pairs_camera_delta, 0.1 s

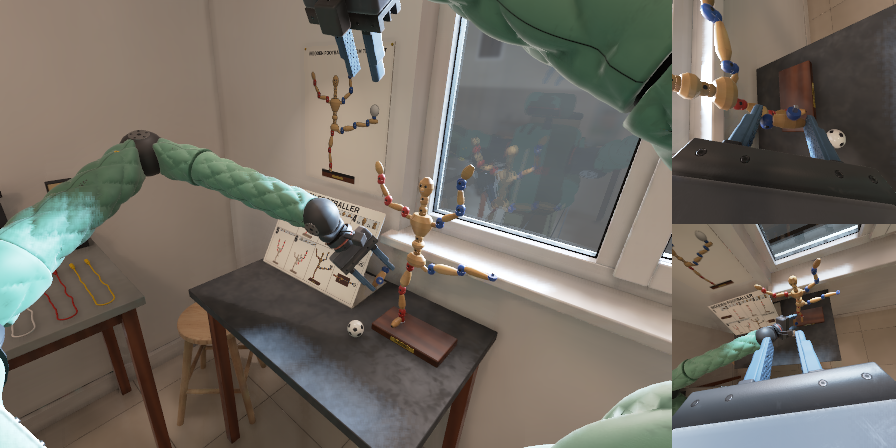R 41 -224 481, 27 48 83, 78 39 -49, 32. L 107 127 818, 69 68 25, -69 72 -9, 58. Camera 630, 2 -92 -39

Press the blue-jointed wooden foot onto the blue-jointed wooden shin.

R: position x=+0 y=+0 z=+0 | L: position x=+24 y=-8 z=-22 rotation rx=-4.1 ry=-4.5 rz=-7.3 grip=-10
